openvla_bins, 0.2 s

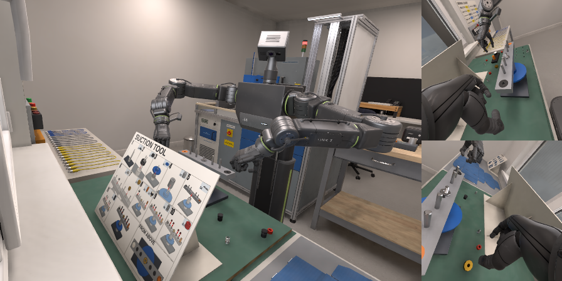R -182 50 887, -4 96 27, 22 28 -94, 25, tips 13 13 105, 13 66 105, 5 36 63, -8 34 55, -18 33 50. L 110 106 734, -3 86 51, 97 14 -19, 17, tips 14 -19 90, 14 -60 92, 5 -37 62, -8 -34 55, -18 -33 50. Base. Camera 1273, 8 -96 -27

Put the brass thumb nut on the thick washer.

116 160 137 128 116 129 83 128 128 128 128 128 128 128 128 128 128 128 128 128 128 128 128 128 128 128 128 128 55 128 128 128 128 128 128 128 128 128 128 128 128 128 128 128 128 128 128
